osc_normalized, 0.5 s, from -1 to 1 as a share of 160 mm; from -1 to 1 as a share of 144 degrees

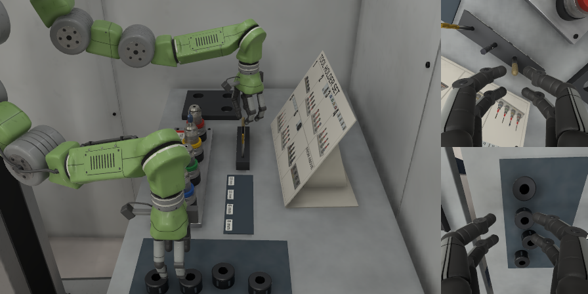R 431 -356 117, 0 0 -100, 6 100 0, 52, tips 18 -34 147, 18 34 147, -18 34 147, -18 -34 147. L 613 223 106, 0 0 -100, -52 86 0, 23, tips 18 20 147, 18 -20 146, -18 -20 146, -18 20 146. Base. Camera 532 -1003 812, 0 83 -55, 100 -1 -3

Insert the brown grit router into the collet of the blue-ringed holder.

[0.000, 0.000, 0.000, 0.000, 0.000, 0.000, 0.18, 0.000, 0.000, 0.000, 0.000, 0.000, 0.000, 0.000, 0.000, 0.000, 0.000, 0.000, 0.000, 0.002, -0.002, -0.170, 0.000, 0.000, 0.000, 0.87, 0.000, -0.060, -0.001, 0.000, 0.045, 0.000, 0.000, 0.055, 0.000, 0.000, -0.045, 0.000, 0.000, 0.000, 0.000]
